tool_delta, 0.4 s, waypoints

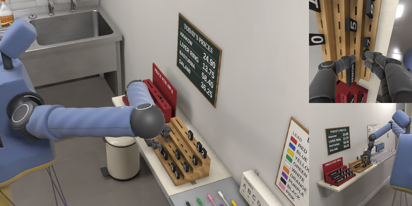R 41 1345 1580, 39 91 16, -84 42 -35, 23, tips 0 -24 177, 15 21 178, -15 22 178. Base. Camera 1449, 0 58 82, 100 -1 0

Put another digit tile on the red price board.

R500517535500500500499t500500500i500499500m500500500 B500500500
